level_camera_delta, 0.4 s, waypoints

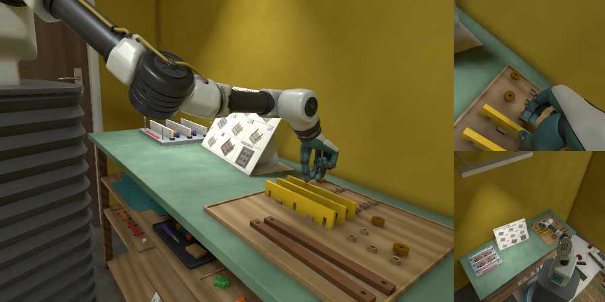R 242 271 754, 0 100 0, 80 0 60, 18, tips 15 31 124, 24 63 125, 6 63 125, -10 40 66, -21 39 60. Base. Camera 1126, 1 27 96, 100 -5 0

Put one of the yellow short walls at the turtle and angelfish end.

R498524496500500500499t500500500i500500500m500500500r500500500l501500499 B500500500
